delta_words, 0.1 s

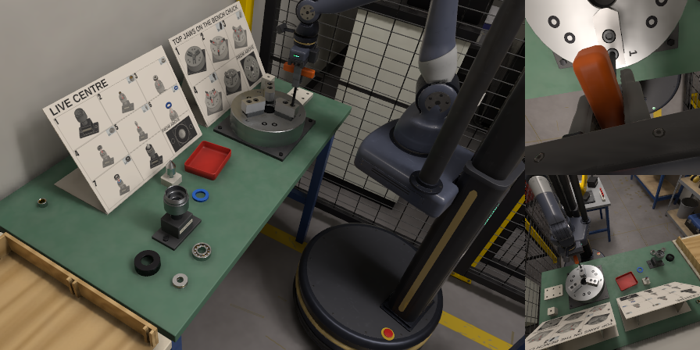R 179 652 1149, 1 100 0, 39 0 92, 20. Base. Camera 863, 7 67 74, 99 -11 0

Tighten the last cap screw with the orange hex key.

R left 1 cw 27 close 19 B500500500
